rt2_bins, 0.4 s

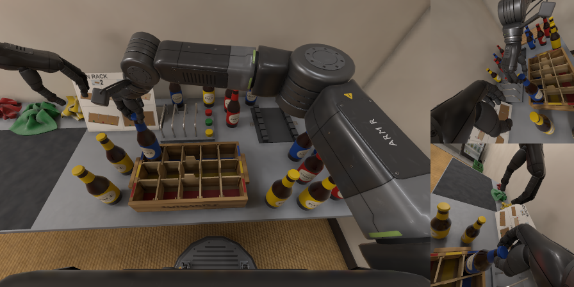R 439 238 1071, 3 1 -100, 50 86 3, 18, tips 16 31 124, 22 64 125, 4 65 125, -12 59 122, -28 61 109. L 443 381 1144, 5 -7 -100, -57 82 -9, 40, tips 15 -19 125, 21 -74 125, 4 -74 126, -13 -75 122, -28 -76 110. Base. Head 0 52. Camera 75 4 1420, 61 0 -79, 0 -100 0

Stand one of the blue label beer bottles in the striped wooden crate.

0 127 128 112 128 128 128 244 127 128 128 128 128 128 128 128 128 128 128 128 128 128 128 128 128 128 128 128 128 148 128 128 128 128 128 128 128 128 128 128 128 128 128 128 128 128 128 128 128 128
